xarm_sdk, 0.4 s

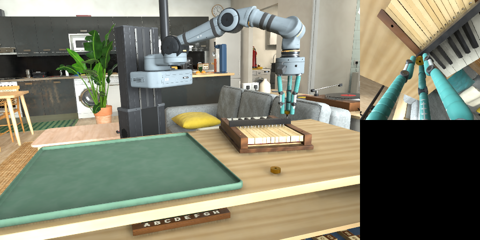R 705 106 106, 0 0 -100, -65 -76 0, 25. Base. Camera 1149 -894 303, -71 68 -21, 70 72 -4
arm.set_servo_cartesian([705.2, 105.8, 106.2, 179.9, 0.1, -40.9])
arm.set_gripper_position(164)
base.move(0.0, 0.0, 0.0)

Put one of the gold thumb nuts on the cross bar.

arm.set_servo_cartesian([705.0, 105.8, 102.7, 179.9, 0.1, -40.9])
arm.set_gripper_position(104)
